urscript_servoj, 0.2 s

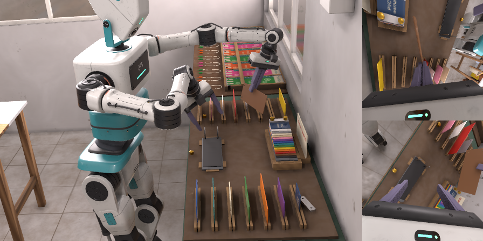R joints 87 18 -88 117 -112 74 -30, 393 74 168, 27 36 -89, 68 58 44, 100. L joints 94 30 -92 43 98 -112 -45, 535 329 196, -34 -1 -94, -81 -51 30, 2. Torso joints 399. Base. Camera 783 -1562 1039, -27 85 -46, 96 26 -7
servoj([1.5114, 0.3161, -1.5319, 2.0488, -1.9568, 1.2938, -0.5277]) # right
rq_move(55) # right
servoj([1.6465, 0.5252, -1.6082, 0.7492, 1.7130, -1.9583, -0.7919]) # left
rq_move(250) # left
set_torso([0.399])
set_base([0.000, 0.000, 0.0000])

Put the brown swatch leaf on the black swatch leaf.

servoj([1.4985, 0.4421, -1.5211, 2.1512, -2.0024, 1.1990, -0.6495]) # right
servoj([1.6225, 0.4955, -1.5906, 0.7861, 1.8472, -1.9777, -0.5960]) # left
rq_move(254) # left
set_torso([0.400])
set_base([0.000, 0.000, 0.0001])
